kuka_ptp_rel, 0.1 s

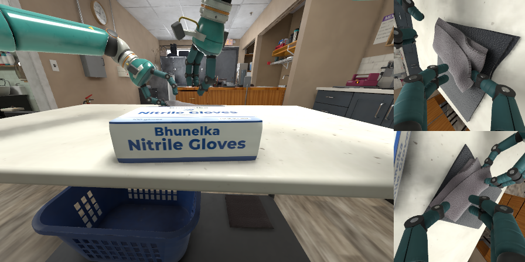R joints 107 42 -60 96 -110 83 -135, 584 25 959, 41 25 -88, 75 46 48, 34, tips 0 -26 145, 12 25 147, -12 25 147. L joints 94 53 -53 58 -61 75 113, 661 129 917, 5 -72 -69, -5 69 -72, 40, tips 0 29 146, 12 -28 147, -12 -28 146. Torso joints 397. Head 3 20. Camera 190 5 964, 94 5 -34, 5 -100 0

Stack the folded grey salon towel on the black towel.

R: GRIP(34.6)
L: PTP_REL {A1 -0.51, A2 0.55, A3 0.11, A4 1.25, A5 -0.07, A6 -1.18, A7 1.12}
L: GRIP(37.8)
L: SET_thumb({thumb_x 0.0, thumb_y -2.8, thumb_z 0.0})
L: SET_index({index_x 0.0, index_y 2.5, index_z 0.7})
L: SET_middle({middle_x 0.0, middle_y 2.2, middle_z 0.5})
